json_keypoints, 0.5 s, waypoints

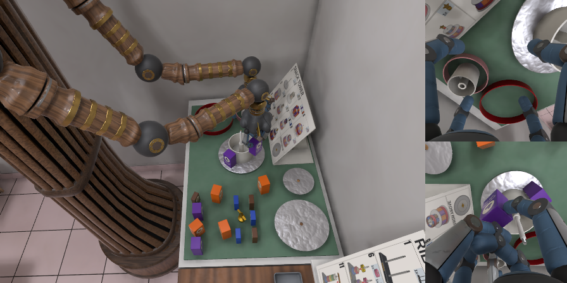R 692 51 207, 0 0 -100, -72 70 0, 0, tips 0 20 150, 31 -1 181, 0 -23 110, -30 0 181. L 686 261 147, 0 0 -100, 13 -99 0, 136, tips 0 78 178, 78 0 179, 0 -78 179, -78 0 179. Base. Camera 602 -698 1195, -8 60 -79, 100 0 -9
{"right": {"points": [692.1, 51.2, 327.3, 699.3, 43.7, 207.3, 685.0, 57.6, 207.3], "thumb": [0.0, 19.5, 150.0], "index": [30.9, -1.1, 180.6], "middle": [0.0, -23.4, 110.4], "ring": [-30.3, -0.2, 180.5]}, "left": {"points": [686.1, 260.9, 267.4, 696.4, 183.1, 147.7, 675.4, 337.9, 147.2], "thumb": [0.0, 77.9, 178.3], "index": [77.6, -0.3, 179.1], "middle": [0.3, -77.9, 179.0], "ring": [-78.3, -0.2, 178.8]}, "base": [0.0, 0.0, 0.000]}

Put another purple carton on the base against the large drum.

{"right": {"points": [690.1, 51.9, 276.5, 697.3, 44.8, 156.6, 683.3, 59.0, 156.5], "thumb": [0.0, 28.4, 138.8], "index": [15.2, -1.1, 173.7], "middle": [0.0, -26.5, 114.2], "ring": [-14.7, -1.1, 173.6]}, "left": {"points": [686.1, 260.8, 267.4, 696.6, 183.0, 147.5, 675.4, 338.2, 147.2], "index": [78.0, -0.3, 179.1], "middle": [0.3, -78.2, 179.0], "ring": [-78.1, -0.2, 178.8]}, "base": [0.1, 0.1, 0.000]}
